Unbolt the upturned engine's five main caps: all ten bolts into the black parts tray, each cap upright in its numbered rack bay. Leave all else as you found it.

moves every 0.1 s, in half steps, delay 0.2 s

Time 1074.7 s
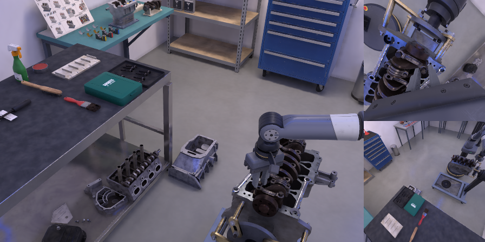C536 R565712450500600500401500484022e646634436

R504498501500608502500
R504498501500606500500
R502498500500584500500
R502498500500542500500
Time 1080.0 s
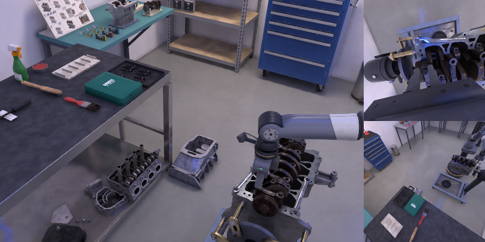C536 R565711451500600500540500592022e647633436

R504498501500604500500
R502498500500608500500
R502498500500608500500
R502498500500608500500
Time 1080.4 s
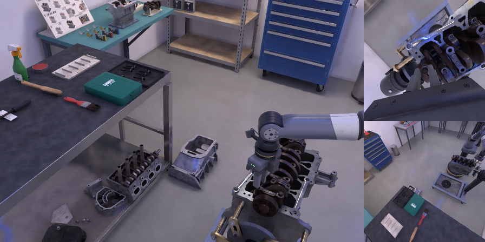C536 R565711451500600500585500552022e647633436

R504498501500608500500
R504498501500608500500
R504498501500608502500
R504498501500606502500
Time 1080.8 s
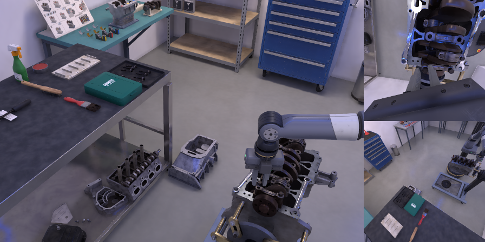C536 R565711450500600500593500464022e646634436

R504498501500608500500
R502498500500608500500
R502498500500606500500
R504498501500606500500
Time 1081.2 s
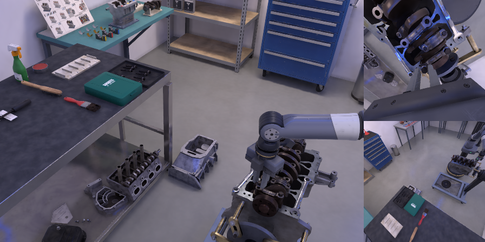C536 R565711450500600500539500408022e647633436

R504498501500608500500
R502498500500608500500
R502498500500608502500
R502498500500608502500
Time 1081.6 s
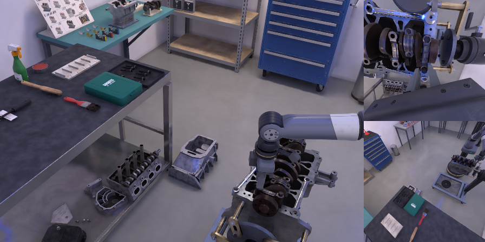C536 R565711450500600500461501408022e646633436

R502498500500606500500
R502498500500606500500
R502498500500608502500
R504498501500608502500
